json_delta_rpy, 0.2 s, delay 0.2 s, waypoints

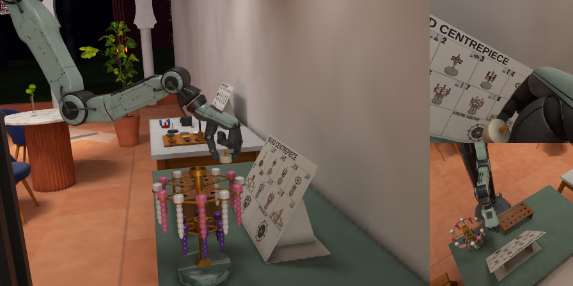R 638 -263 271, 3 -1 -100, 94 -34 3, 19, tips 19 29 149, 20 81 150, 8 53 78, -14 51 70. Camera 400 -1418 594, 17 96 -23, 98 -19 -5

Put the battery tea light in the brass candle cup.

{"arm": {"position": {"x": -10.2, "y": -17.9, "z": 30.5}, "rotation": {"roll": 0.0, "pitch": 0.1, "yaw": 0.9}, "grip": 0.04, "thumb": {"thumb_x": 0.7, "thumb_y": 6.2, "thumb_z": -1.1}, "index": {"index_x": 0.7, "index_y": -6.2, "index_z": -1.5}, "middle": {"middle_x": 0.0, "middle_y": -0.4, "middle_z": 0.7}, "ring": {"ring_x": 0.0, "ring_y": 0.1, "ring_z": 0.0}}}
